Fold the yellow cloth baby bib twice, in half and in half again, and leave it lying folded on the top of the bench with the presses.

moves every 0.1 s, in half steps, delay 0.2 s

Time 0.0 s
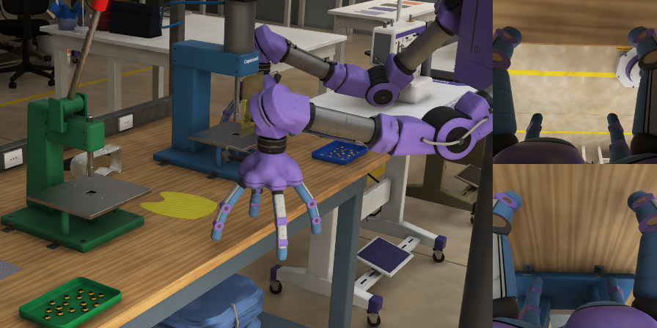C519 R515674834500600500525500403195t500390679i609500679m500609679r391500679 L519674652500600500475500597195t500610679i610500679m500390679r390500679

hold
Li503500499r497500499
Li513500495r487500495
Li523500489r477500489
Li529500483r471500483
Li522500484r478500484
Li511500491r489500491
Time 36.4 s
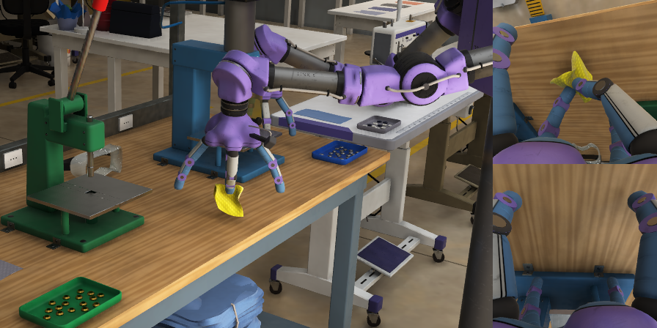C519 R515674834500600500525500403195t500390679i609500679m500609679r391500679 L497663691498599512509512401000t500507679i615500677m500488679r384500677

L484490522520470504500
L484494522520470504500
L484496522520470506500
L486500522520470508500
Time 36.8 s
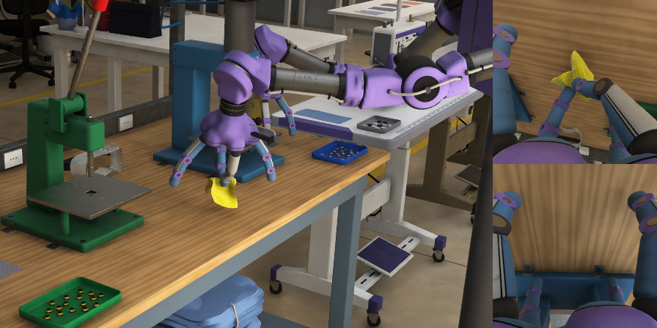C519 R515674834500600500525500403195t500390679i609500679m500609679r391500679 L493661696490596525531527409000t500507679i615500677m500488679r384500677

L486500522520472510500
L486502522520472512500
L486502522520472512500
L488502522520472514500
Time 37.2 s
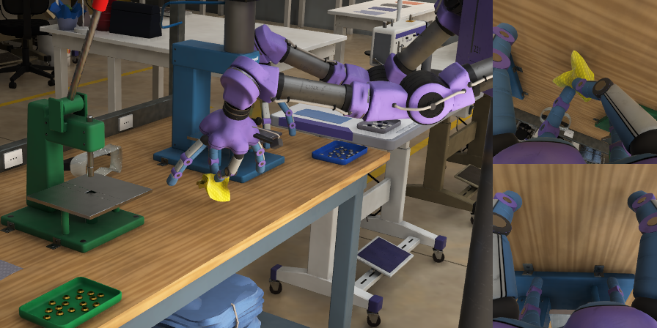C519 R515674834500600500525500403195t500390679i609500679m500609679r391500679 L490661701478591535547541422000t500507679i615500677m500488679r384500677

L488502522520474518500t500470478
L488502522520474518500
L488502520518476518500
L492500514510484512500
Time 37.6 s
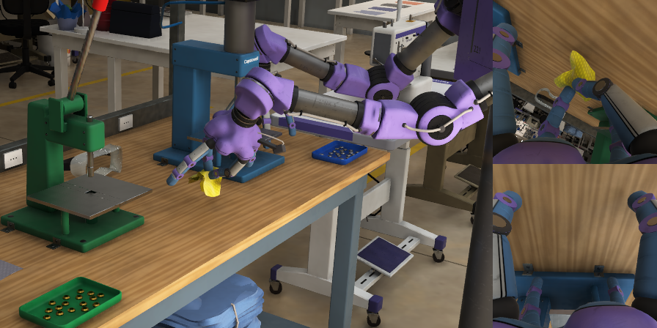C519 R515674834500600500525500403195t500390679i609500679m500609679r391500679 L486661706461582541556557440000t500507679i615500677m501488679r384500677

hold
hold
hold
hold
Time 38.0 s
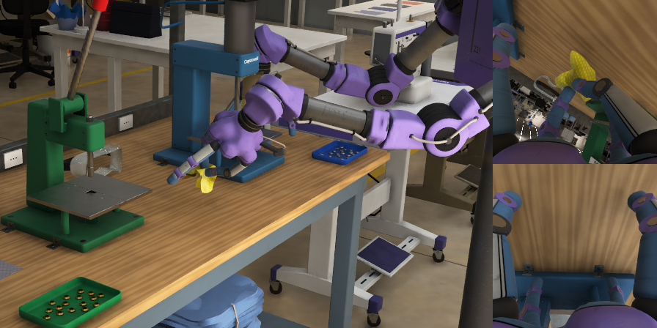C519 R515674834500600500525500403195t500390679i609500679m500609679r391500679 L485660708451577542557564449000t500507679i615500677m501488679r384500677

hold
hold
hold
hold
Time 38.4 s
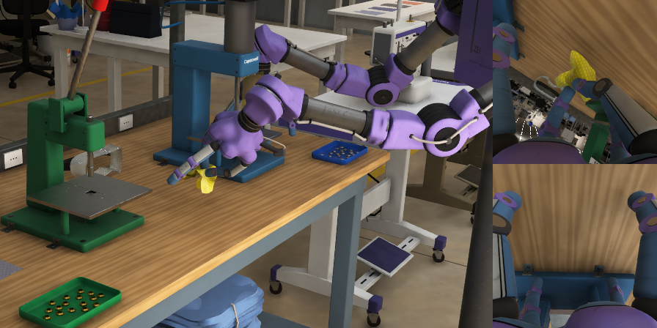C519 R515674834500600500525500403195t500390679i609500679m500609679r391500679 L485661708451577542557564449000t500507679i615500677m501488679r384500677

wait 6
L514514486508500508500
L530526474514500516500
L540534464512500512500
L538530466
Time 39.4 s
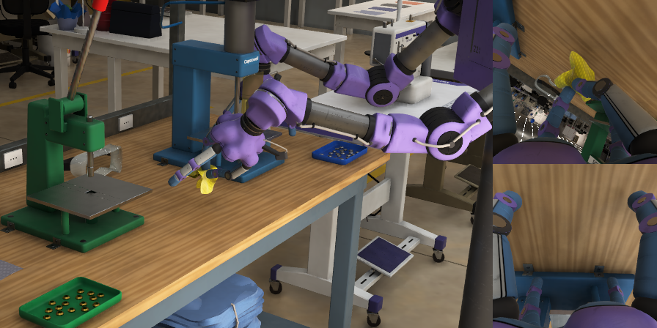C519 R515674834500600500525500403195t500390679i609500679m500609679r391500679 L487662707449573545555568451000t500507679i615500677m501488679r384500677

L538530466
L540532464
L540532462
L540530464
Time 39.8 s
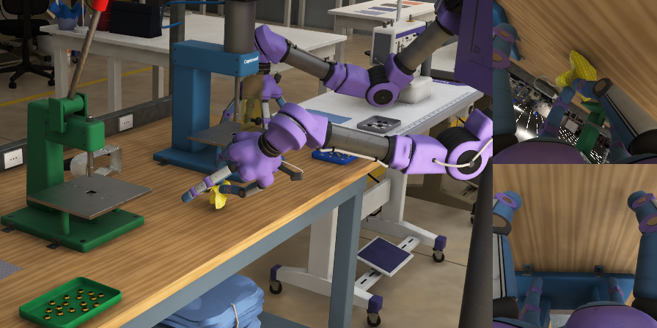C519 R515674834500600500525500403195t500390679i609500679m500609679r391500679 L495668700446570547552572454000t500507679i615500677m501488679r384500677

L540528464
L540526464
L542524462
L540522466
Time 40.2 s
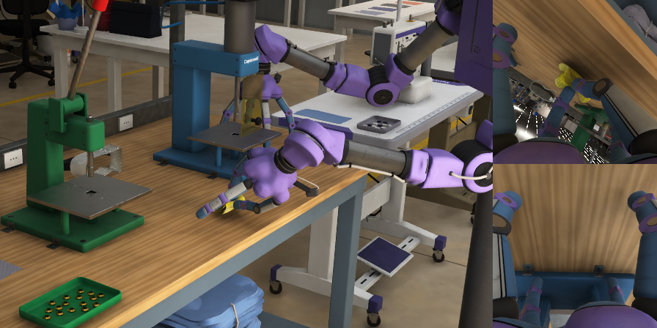C519 R515674834500600500525500403195t500390679i609500679m500609679r391500679 L502674693446570547552572454000t500507679i615500677m501488679r384500677

L524514478
L508506492
hold
hold
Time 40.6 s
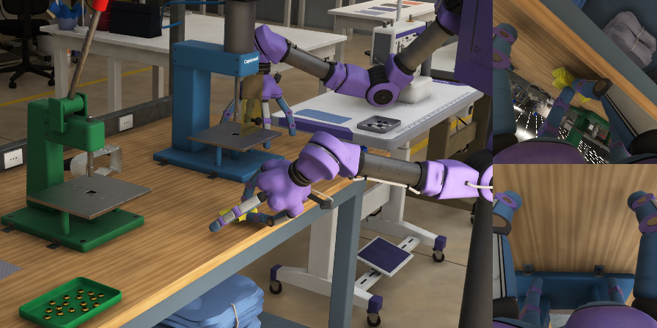C519 R515674834500600500525500403195t500390679i609500679m500609679r391500679 L510678686446570547552572454000t500507679i615500677m501488679r384500677

hold
Lt500471479i501500499m499541467r499500500
Lt500482487i511500495m499529479r490500495
Lt500500496i517500491m499508493r477500486
Lt500509500i522500487m499496500r478500486
Lt500510501i516500489m499494501r484500489
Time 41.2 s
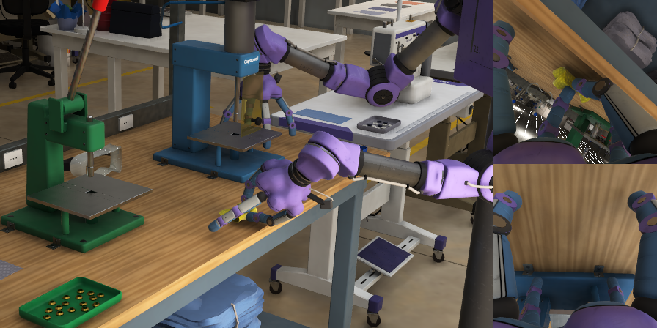C519 R515674834500600500525500403195t500390679i609500679m500609679r391500679 L510678686446570547552572454000t500507679i618500676m501488679r381500676

Lt500509502i513500490m500492502r489500491
Lt500503501i505500495m500496501
Li505500496m500499500
Lt500503500i504500496m500499500
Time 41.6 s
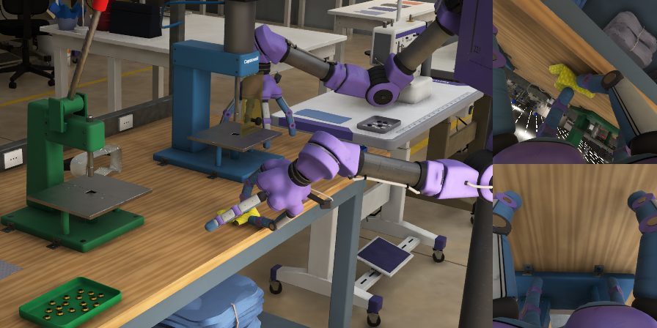C519 R515674834500600500525500403195t500390679i609500679m500609679r391500679 L510678686446570547552572454014t500517678i641500662m500483679r357500660

L500500500
L500496498t500507501m500496500
L502488496t500507501
L506476496t500511501m500493500
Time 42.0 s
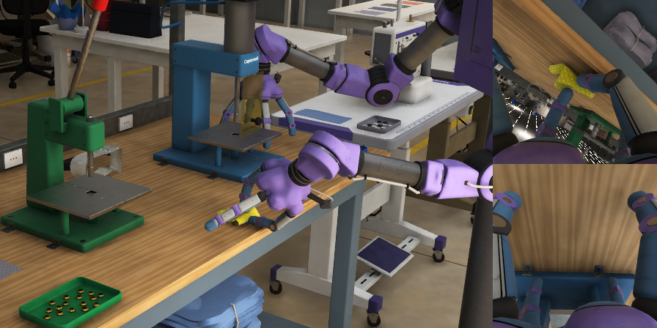C519 R515674834500600500525500403195t500390679i609500679m500609679r391500679 L510678686446570547552572454016t500518678i645500658m500482679r354500657

L506464496t500506500
L506452494t500505500m500492500
L510438490t500502500
L516428484t500504500m500493500
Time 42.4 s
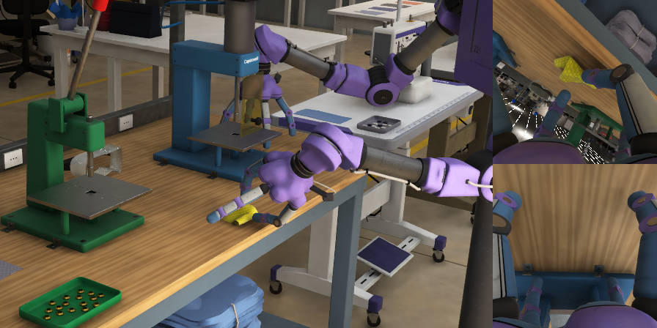C519 R515674834500600500525500403195t500390679i609500679m500609679r391500679 L511673685446570547552572454033t500528679i646500657m500476678r354500657

L522426478
L524430478t500504500m500495500
L524442478
L520458482
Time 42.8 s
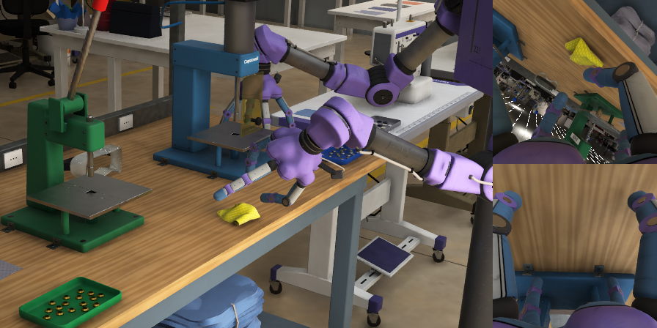C519 R515674834500600500525500403195t500390679i609500679m500609679r391500679 L515657682446570547552572454045t500532679i646500657m500468678r354500657

L510480490500502500500
L502494498
hold
hold
